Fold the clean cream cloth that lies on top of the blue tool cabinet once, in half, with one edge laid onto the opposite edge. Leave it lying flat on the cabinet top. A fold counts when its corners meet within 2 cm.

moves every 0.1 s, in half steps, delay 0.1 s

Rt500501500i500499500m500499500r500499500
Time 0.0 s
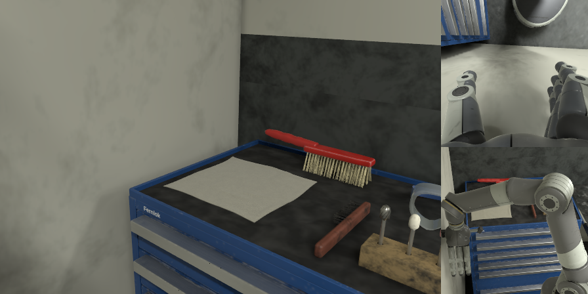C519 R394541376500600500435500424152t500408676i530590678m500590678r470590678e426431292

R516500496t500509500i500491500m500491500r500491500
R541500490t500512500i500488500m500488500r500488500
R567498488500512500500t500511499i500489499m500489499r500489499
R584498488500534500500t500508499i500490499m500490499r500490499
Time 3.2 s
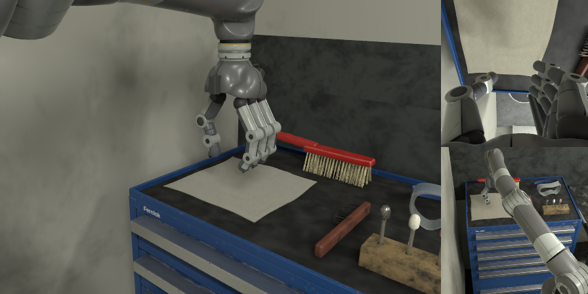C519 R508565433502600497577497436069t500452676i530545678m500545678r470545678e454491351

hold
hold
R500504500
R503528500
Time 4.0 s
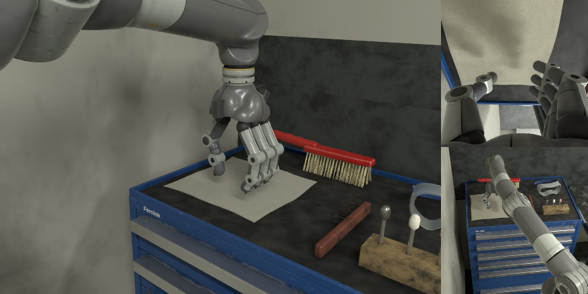C519 R510577434502600499576498435069t500452676i530545678m500545678r470545678e456497352

R500510500
hold
hold
R500500500
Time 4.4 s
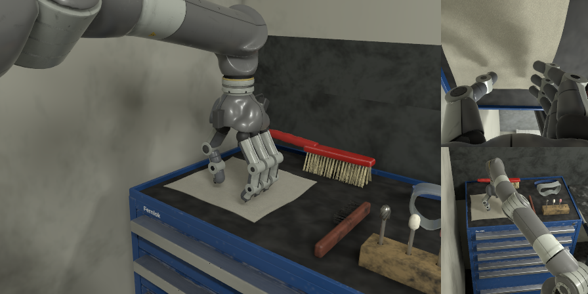C519 R510580434502600499576498435069t500452676i530545678m500545678r470545678e456498352

R501504499
R500508500
R500510500
R500510500
R500510500
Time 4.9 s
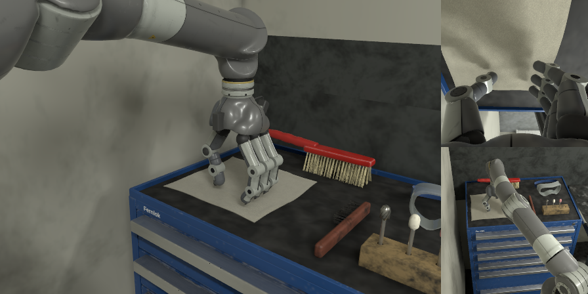C519 R510581435502600499576498435069t500452676i530545678m500545678r470545678e456499353

R500510500
R500510500
R501510499
R500508497
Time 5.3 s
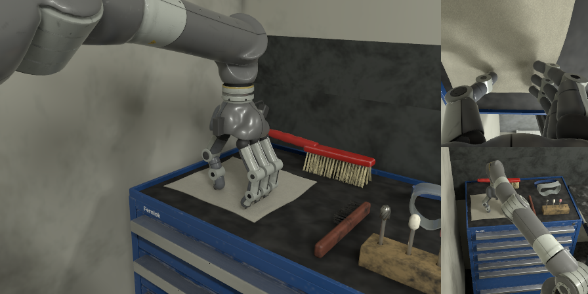C519 R510584435502600499576498435069t500452676i530545678m500545678r470545678e456500353

R500508500
R500512500
R500500500500500500500
hold
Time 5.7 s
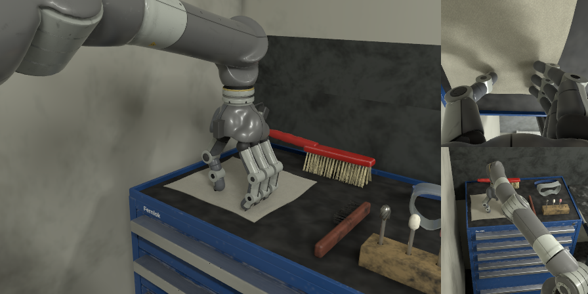C519 R510584435501600500576499435069t500452675i530545678m500545678r470545678e456500353

hold
hold
hold
hold
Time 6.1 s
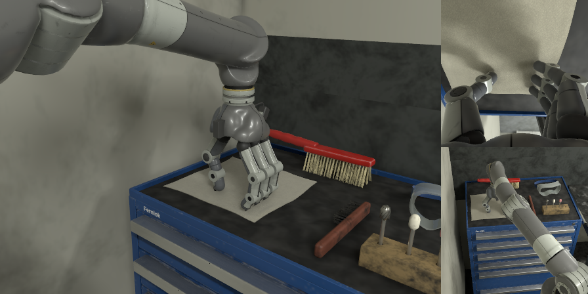C519 R510584435502600500576499435070t500452676i530545678m500545678r470545678e456500353

R499504499497502500500
R500508497496504499500t500501500
R504510490
R506510480497500500500
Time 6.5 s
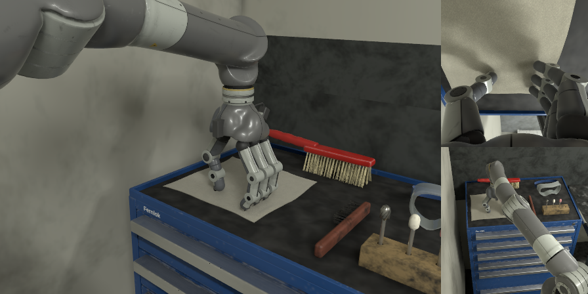C519 R510584434502600499575498434070t500452676i530545678m500545678r470545678e456501353

R509510469t500501501
R510508462t500502501
R509508458
R510510456
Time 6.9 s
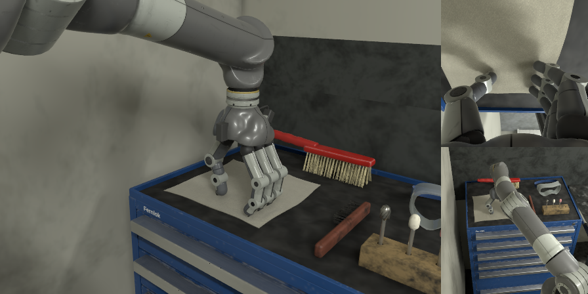C519 R512584428501600499575499434071t500451676i530545678m500545678r470545678e453495352

R512510455
R512510455t500503500
R512510458
R510508462
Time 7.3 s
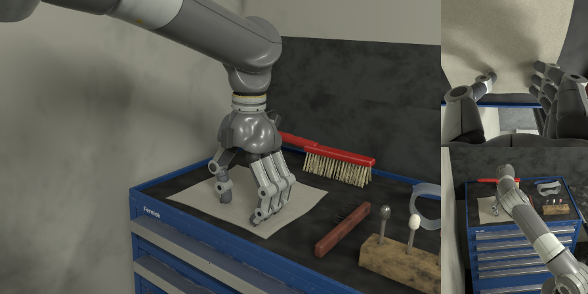C519 R514584419500600499575499434071t500451676i530545678m500545678r470545678e450487350

R509508466t500503500
R506510472t500503500i500501500
R504510482
Rt500503500
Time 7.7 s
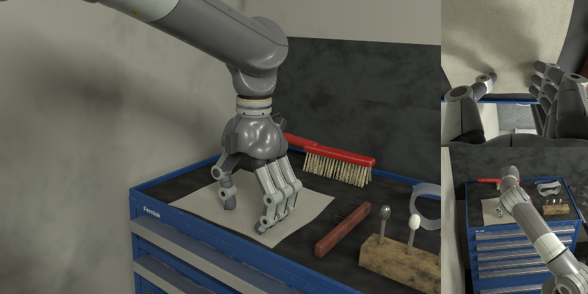C519 R515584413501600499575499434070t500452676i530545678m500545678r470545678e449483348

Rt500503500
hold
R501506499
R501498499
R500484500t500506500i500496500m500496500r500496500
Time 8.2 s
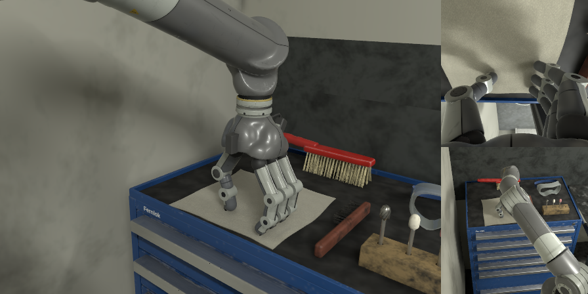C519 R515584413501600499575499434069t500453676i530546678m500545678r470545678e448483348

R496468513t500512500i500488500m500488500r500488500
R489458528500498497500t500512500
R481456544500498494500t500512500i500488500m500488500r500488500
R474458556500498494500t500501500i500499500m500499500r500499500
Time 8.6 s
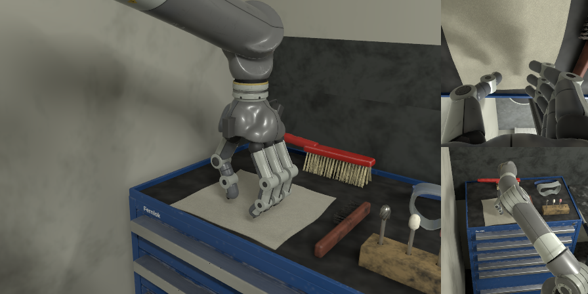C519 R514577417503600498575497434048t500463676i530535678m500535678r470535678e448482348

R470468566t500506499i500497500m500497500r500497500
R471480568500498497500t500503500i500497500m500497500r500497500
R474490565501496496500t500505500i500495500m500495500r500495500
R476496561i500496500m500495500r500495500
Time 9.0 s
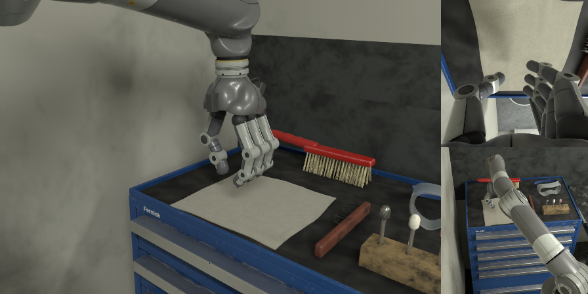C519 R507571433506600498577494436037t500469676i530530678m500530678r470530678e450491351

R480498554501498499500i500499500m500499500r500499500
R484502544t500508498i500496499m500496499r500496499
R490502524503500500500t500502500i500499500m500499500r500499500
R497500508t500506498i500497499m500496499r500497499
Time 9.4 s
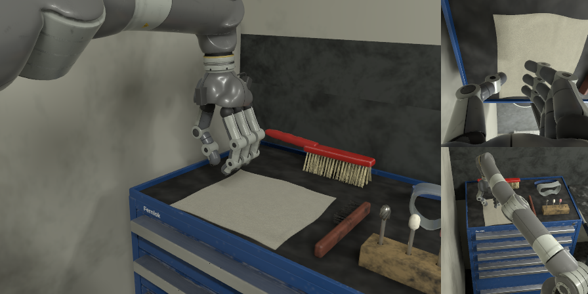C519 R503571442508600498577493437030t500473675i530527677m500527677r470527677e456501353

Rt500497501i500500501m500500501r500500501
hold
R500504500i500500501
R497520500
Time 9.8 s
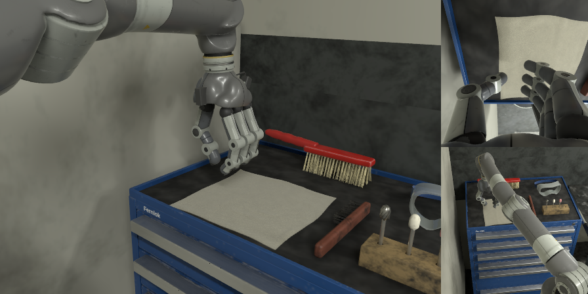C519 R503571442507600499577494437030t500472676i530527678m500526678r470526678e457502353

R496538501500500503500
R496548501499500504500
R499544501497500503500
R497526500
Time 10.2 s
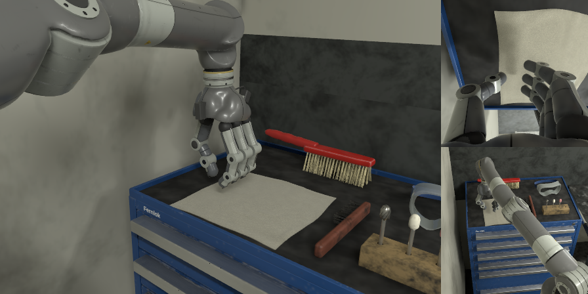C519 R503579442505600498577495437031t500471676i530527678m500526678r470526678e457505354

hold
R499498501501500501500
hold
hold
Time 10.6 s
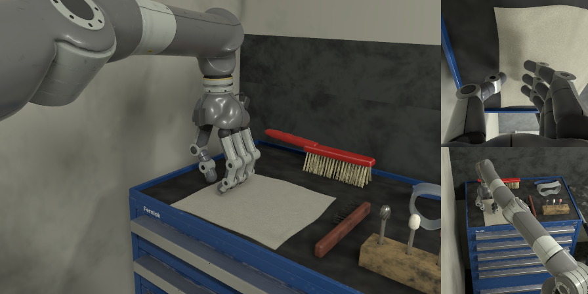C519 R502581443505600498577495437032t500471676i530527678m500526678r470526678e458508354

R500500500
R500504500
R501508499
R500510500
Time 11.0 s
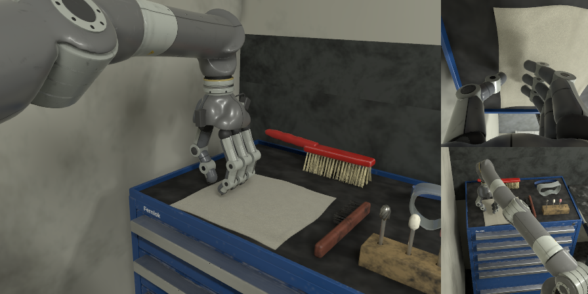C519 R502582443505600498577495437032t500471676i530527678m500526678r470526678e459509354

R497510500
R500510500
R500510500
R501512499
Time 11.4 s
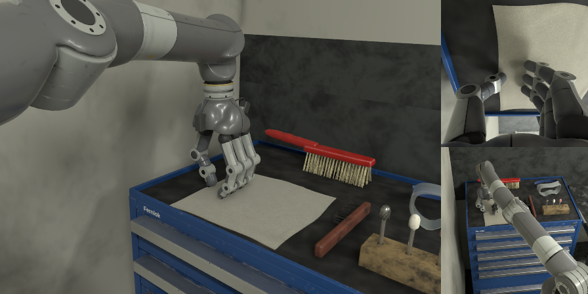C519 R502584443505600498577495437031t500472676i530527678m500526678r470526678e458509354

R501516499
R500500500
hold
hold
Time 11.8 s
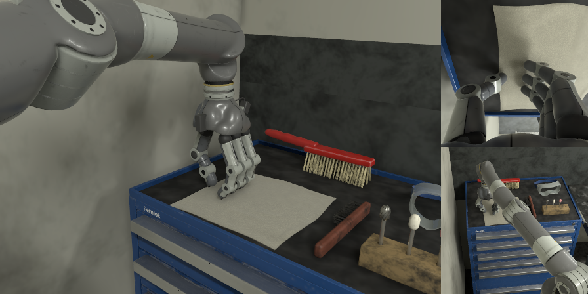C519 R502584443504600499577496437031t500472676i530527678m500526678r470526678e459509354

hold
hold
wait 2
R500502497497500500500
R501504499
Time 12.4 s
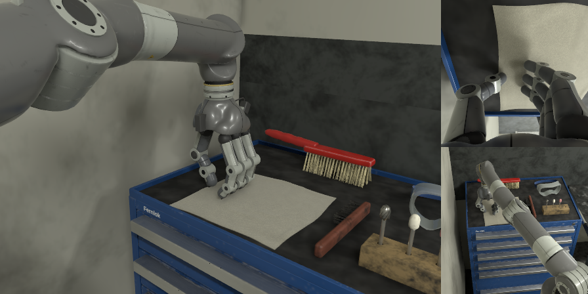C519 R502584443504600498577495437031t500472676i530527678m500526678r470526678e459509354

R501506499
Rt500502501i500497500m500498500r500498500
R503506497t500503499i500498499m500498499r500498499
R504506496t500503500i500496500m500496500r500496500
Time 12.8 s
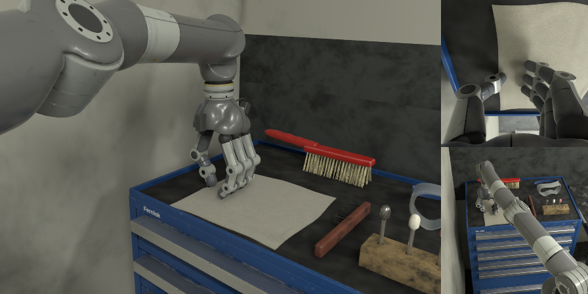C519 R502584443504600498577495437031t500472676i530526678m500526678r470526678e460511354

R506506494i500499500m500498500r500498500
R506506494t500504499i500498499m500497499r500497499
R506504494t500503501i500495500m500495500r500495500
R506504494t500503501
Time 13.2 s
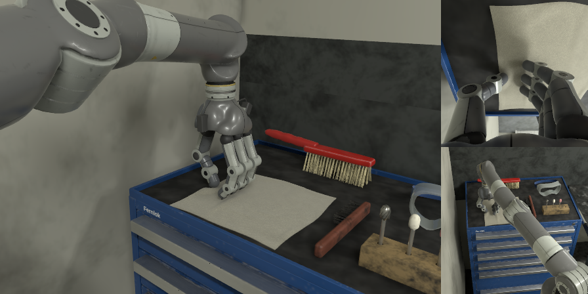C519 R503584442504600498577495437024t500475675i530523678m500523678r470523678e460510354

R504504496t500502501m500496500r500496500
R504504496t500504500i500495500m500495500r500495500
R506506494t500504500i500495500m500495500r500495500
R506504494i500495500m500495500r500495500
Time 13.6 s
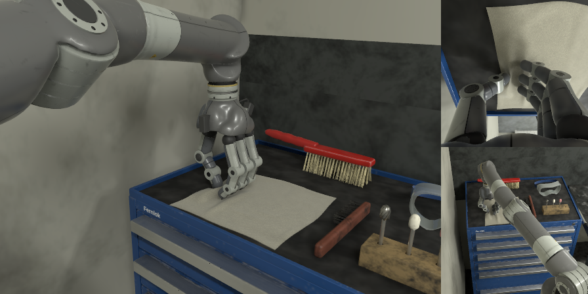C519 R504584441504600497577495437015t500479675i530518678m500518678r470518678e459509354

R504504496t500503501i500495500m500495500r500495500
R504504496t500503501i500495500m500495500r500495500
Rt500503501i500495500m500495500r500495500
Rt500504500i500495500m500495500r500495500
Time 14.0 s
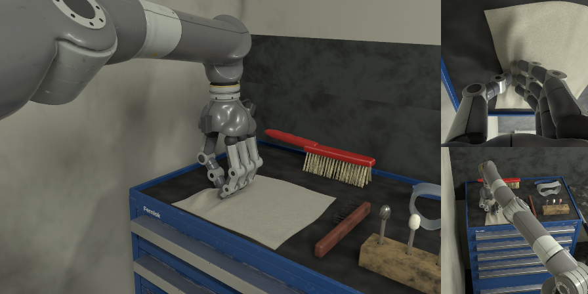C519 R505584440504600497577495437005t500483675i530512678m500512678r470512678e459507354

Rt500504500i500495500m500495500r500495500
Rt500504500i500495500m500495500r500495500
Rt500504501i500495500m500494500r500495500
Rt500499500i500499500m500498499r500499500
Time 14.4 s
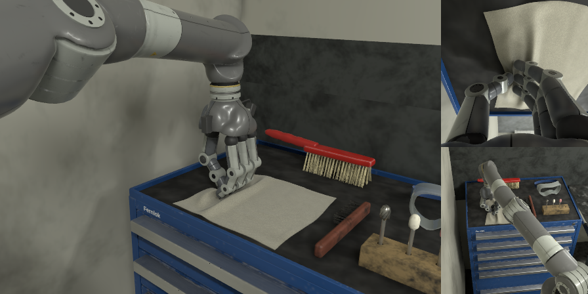C519 R505584440504600497577495437000t500487676i530506678m500508679r470506678e458507354

Rt500505498i500497499m500494498r500497499
R500500500500500500500t500511496i500495498m500491496r500495498
Rt500514494i500493497m500489495r500493497
hold
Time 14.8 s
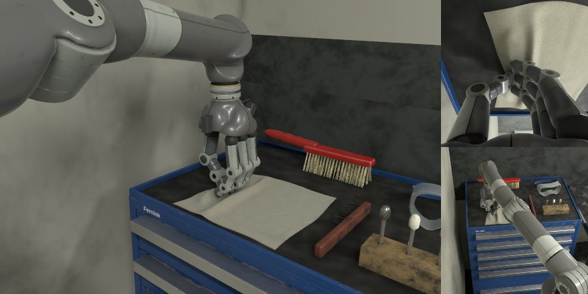C519 R505584440504600497577495437000t500488676i530501677m500508680r470501677e458507354

Rm500488495
hold
R500502500497500497500t500507497i500501500m500489495r500501500
R503504500493500493500t500500499i500507502m500496497r500507502
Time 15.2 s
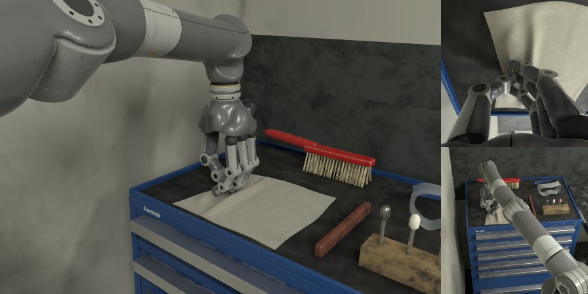C519 R505584440504600497577495437000t500493674i530497675m500509680r470497675e458507354

R500506500493500490500t500493501i500515502m500504498r500515502
R497504500494500489500t500489502i500517502m500508499r500518502
R494500503497500491500t500491502i500512501m500506499r500512501
R493500504t500486502i500510501m500508499r500511501
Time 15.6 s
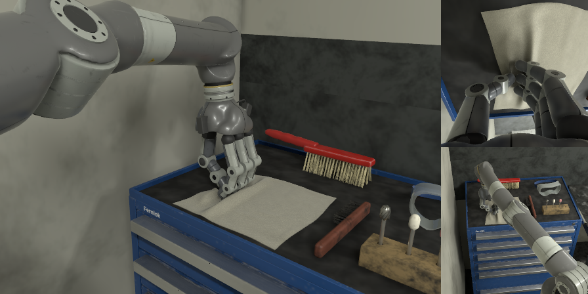C519 R505584440512599493577486437005t500486674i530514677m500515679r470514677e458512354

R497502503t500486502i500508501m500506500r500507501
R494502503t500484502i500508500m500507500r500508500
R493502504501500499500t500484502i500507500m500506500r500507500
R493504504t500484502i500506500m500506500r500506500
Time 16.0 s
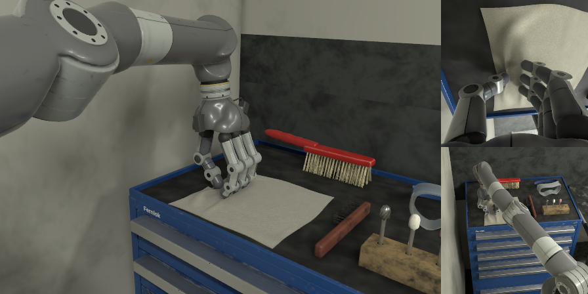C519 R504584441513599493576486437022t500476675i530522678m500522678r470522678e459512354

R493504504501500501500t500484501i500506500m500506500r500506500
R496506504t500486501m500505500
R496506504500500503500r500503500
hold
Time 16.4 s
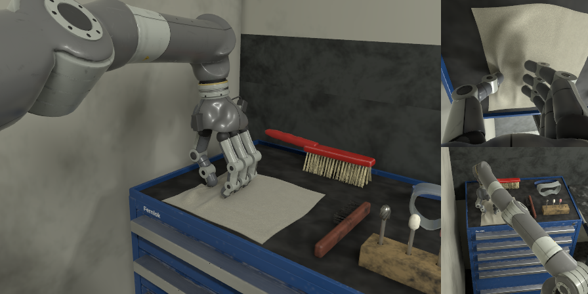C519 R503583442512599495577487437040t500464675i530528678m500528678r470528678e457511354

R497508500t500495501
Rt500497501
Rt500499502
Rt500500502
Rt500501502
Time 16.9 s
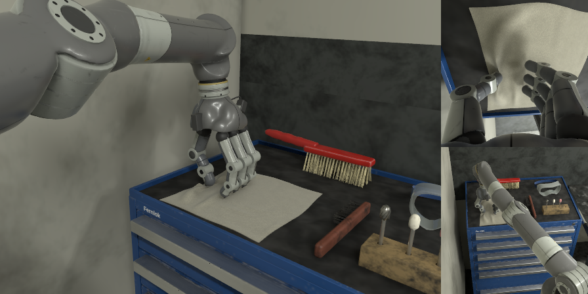C519 R503583442511599495577489437042t500464676i530529678m500529678r470529678e458512354

R501502499t500501500i500498500m500498500r500498500
R501490499t500506498i500495499m500495499r500495499
R497478500503500500500t500504499i500501500m500501500r500501500
R486466508510498507500m500502500
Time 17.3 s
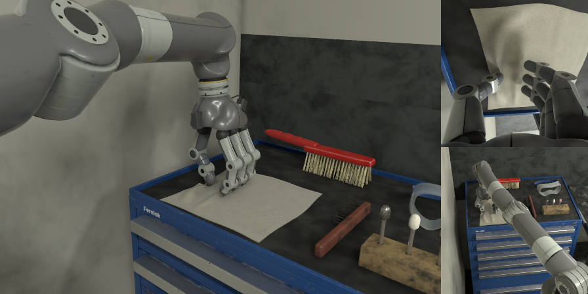C519 R503582443511599495577488437036t500467676i530526678m500527678r470526678e459512354

R474466514510498510500
R476478518506500506500
R480488517
R487496510
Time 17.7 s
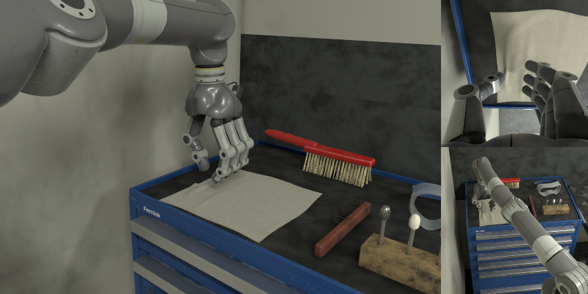C519 R498576446506600501577496437037t500468675i530529678m500529678r470529678e456506354

R496498501
hold
hold
R506522497497500500500
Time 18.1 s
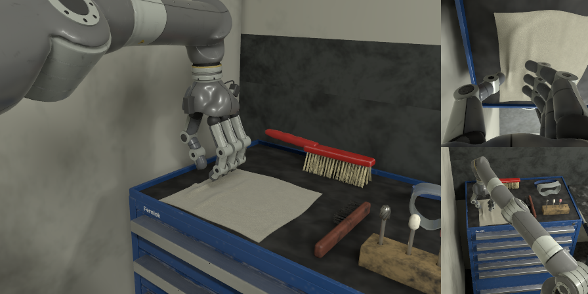C519 R497576446506600501577496437037t500468675i530529678m500529678r470529678e457507354

R511542494t500503500i500498500m500499500r500498500
R510536496t500502500i500499500
Rt500503500i500498500
Rt500499500i500501500m500501500r500501500
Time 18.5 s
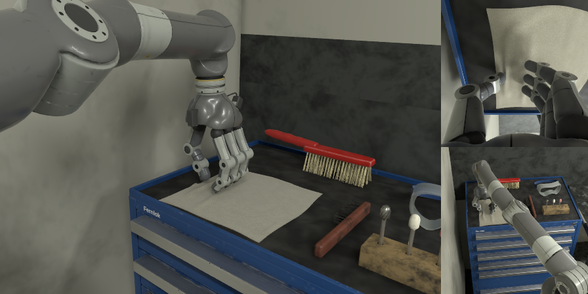C519 R499582446506600499577495437035t500470675i530528678m500528678r470528678e458511354

Rt500500501i500499500m500499500r500500501
Ri500500501r500500501
R500504500i500499500r500499500
R500508497
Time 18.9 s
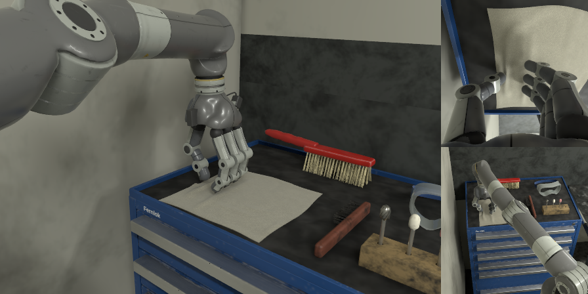C519 R498582446506600499577495437034t500470676i530528678m500528678r470528679e458511354

R501510499
R500508500
R500510500i500501500
R500510500
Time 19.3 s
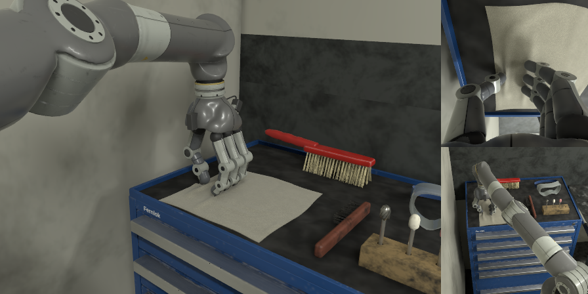C519 R499584446506600499577495437034t500470676i530527678m500528678r470527678e458511354

R500514500
R501500499t500499500
hold
R500500500t500498500
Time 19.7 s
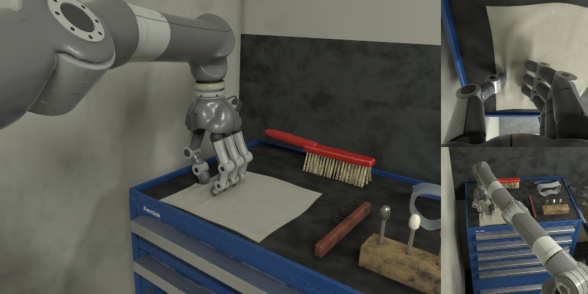C519 R499584446505600500577496437033t500471676i530528678m500528678r470527678e458511354

Rt500499500
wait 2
R501502499
hold
R501504499
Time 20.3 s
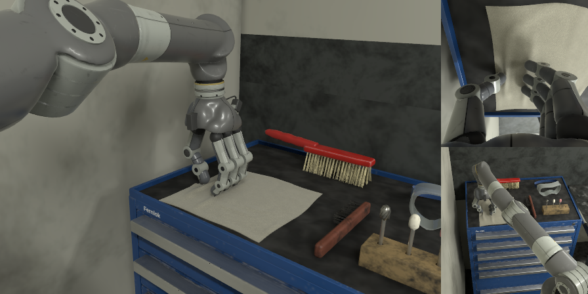C519 R498584446506600499577495437034t500470676i530528678m500528678r470527678e458511354

hold
R501506499t500501500i500499500r500499500
R503506497t500506498i500497499m500498499r500497499
R504506496t500510497i500495498m500496499r500495498
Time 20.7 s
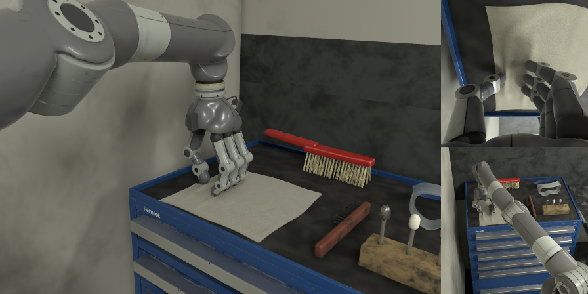C519 R499584446506600500577495437034t500470676i530528678m500528678r470527678e458511354

R504506496t500510497m500495499r500495498
R504504496i500496499r500496499
R504502496t500504500i500497500m500497500r500497500
R504502496t500503500i500497500m500497500r500497500
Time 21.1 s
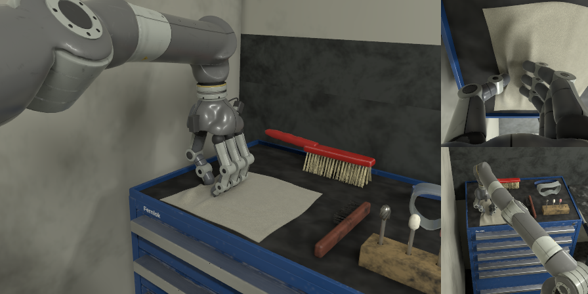C519 R500585445506600499577495437019t500480672i530523676m500523677r470521676e457510354

R504504496t500503500i500497500r500497500
Rt500503500i500497500m500497500r500497500
R501504499i500497500m500497500
Rt500502500r500498500
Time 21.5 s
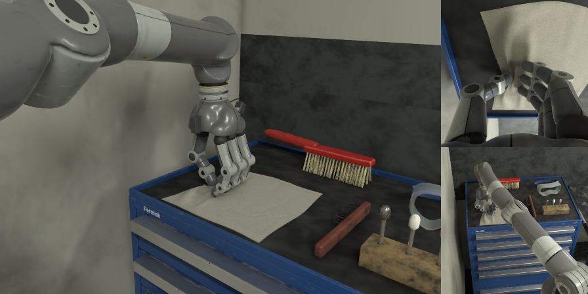C519 R500585444506600499577495437013t500483672i530520676m500520677r470518676e457509354

Rt500502500i500498500m500497499r500498500
Rt500502500i500498500r500498500
Rt500502500i500498500m500498500r500498500
Ri500498500
Rt500501500i500498500m500498500r500498500
Rt500501500r500498501
Rt500503500i500498500m500497500r500498501
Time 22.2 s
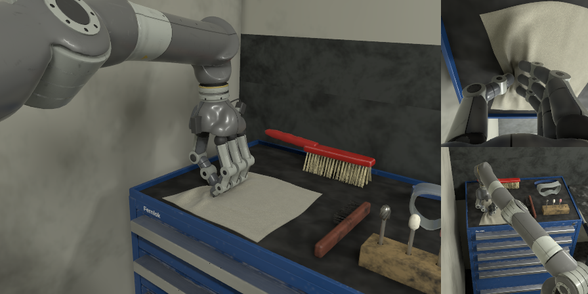C519 R501585444506600499577495437005t500488672i530515676m500515676r470514676e457509354

R497504503t500503500i500498500r500498501
R496504504t500504500i500497500m500497500r500498500
R496504504i500497500r500497500
R497504503500500500500t500503499i500497499m500497499
R497504503t500503499i500497499m500496499r500497500
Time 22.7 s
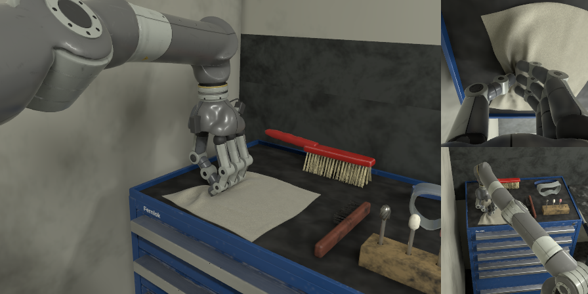C519 R500585444506600499577495437000t500491672i530512676m500513677r470511676e457510354

Rt500504499
hold
Ri500499500r500499500
Ri500499500m500495499r500499500
Rt500504499
Ri500499500r500499500
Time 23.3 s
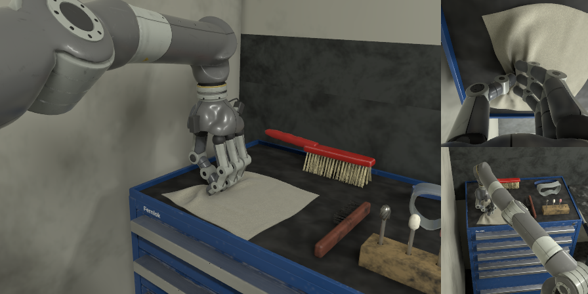C519 R500585445506600499577495437000t500492672i530509675m500514677r470508676e458511354

hold
R500504500m500494499
R501498499t500503499
R501490499
R503482497503500503500
R504476496506500506500i500500501
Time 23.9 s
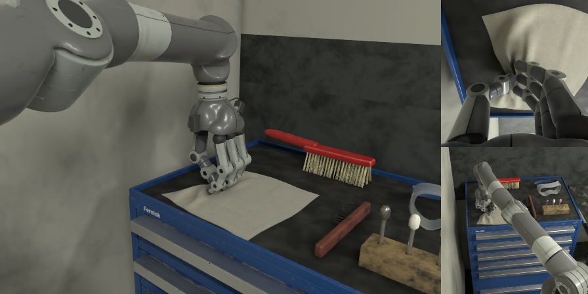C519 R500584445506600499577495437000t500491673i530508675m500513678r470507676e457510354

R506476494504500507500
R506480494504500507500
Ri500499500r500499501
hold
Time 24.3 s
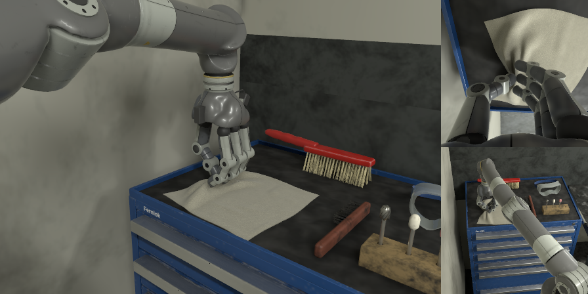C519 R501579444501600503577501437000t500491673i530508676m500513678r470507676e457503353

hold
hold
hold
R500498500
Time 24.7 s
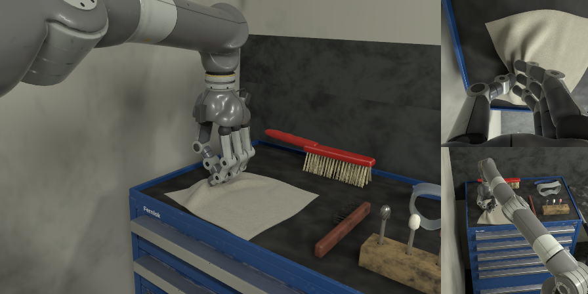C519 R501579444501600503577501437000t500491673i530508676m500513678r470506676e457503353

hold
hold
R506492494506506509500
R511484489510512518500
R520482483515510524500t500503499
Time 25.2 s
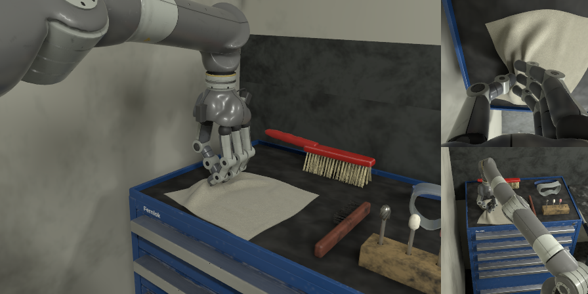C519 R501578443498600504576504436000t500492673i530508676m500513678r470506676e457501353

R523486480520504526500
R524490476521500524500
R528492475521500521500
R533498473517500517500
